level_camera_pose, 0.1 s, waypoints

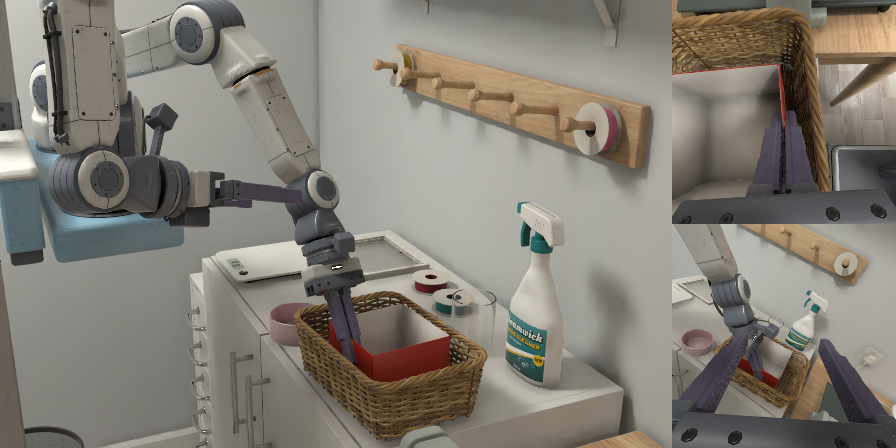R -87 314 1012, 69 29 66, 72 -26 -64, 80. L 24 581 1108, 25 84 -47, -88 0 -47, 2. Camera 663, 0 33 95, 100 0 0
R478579503569529566572474436080 L506645527525584453412500453002

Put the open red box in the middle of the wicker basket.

L506645527524585453411500454016
